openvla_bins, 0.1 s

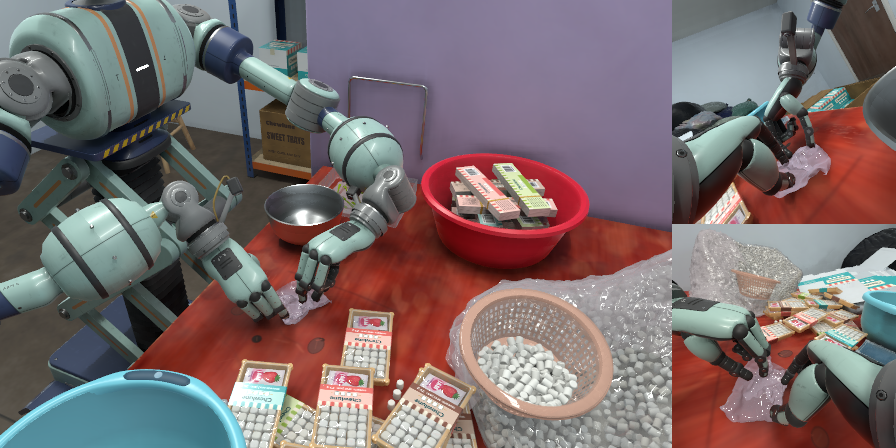R -94 129 821, 41 60 68, 47 50 -73, 20, tips 15 22 124, 16 70 125, 6 43 74, -10 40 66. L -41 114 828, -31 91 26, 67 1 75, 4, tips 15 -33 124, 16 -61 125, 6 -44 74, -10 -41 65. Camera 575, 0 -83 -55

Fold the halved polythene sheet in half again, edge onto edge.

128 128 128 128 128 128 10 128 128 128 128 128 128 128 128 128 128 128 128 128 128 128 128 128 128 35 128 128 128 128 128 128 128 128 128 128 128 128
